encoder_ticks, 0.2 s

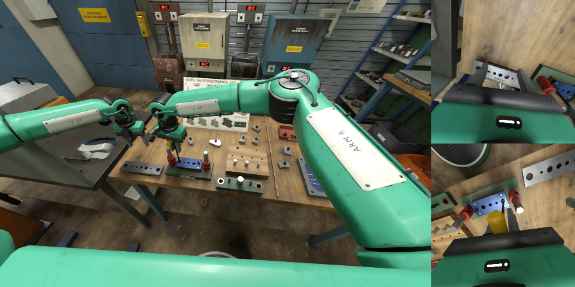R joints 101 -11 -106 72 -74 75 94, 541 199 149, 0 1 -100, 24 97 1, 19. L joints 94 61 -103 97 -89 80 -140, 592 398 115, -1 0 -100, 8 -100 0, 68. Torso joints 678. Base. Head 3 46. Camera 136 8 610, 69 3 -72, 5 -100 0
3192,1926,837,2873,1204,2906,3113,19,3115,2743,878,3149,1033,2963,454,68,678,0,0,2048,2081,2568

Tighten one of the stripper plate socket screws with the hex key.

3189,1926,844,2869,1200,2914,3038,11,3116,2743,878,3150,1033,2963,455,68,678,0,0,2048,2082,2568
